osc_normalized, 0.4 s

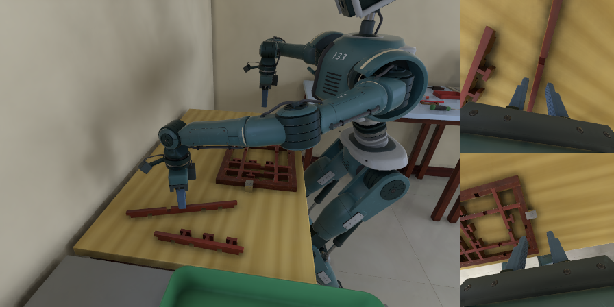R 294 -198 165, 1 0 -100, -20 -98 -1, 36. L 591 279 45, 0 0 -100, 11 -99 0, 32. Base. Camera 471 886 548, -3 -86 -50, -100 3 0

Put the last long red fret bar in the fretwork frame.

[-0.031, -0.488, 0.129, -0.005, 0.011, 0.000, 0.27, 0.004, -0.005, -0.099, 0.000, 0.000, 0.000, 0.42, 0.000, 0.000, 0.000]
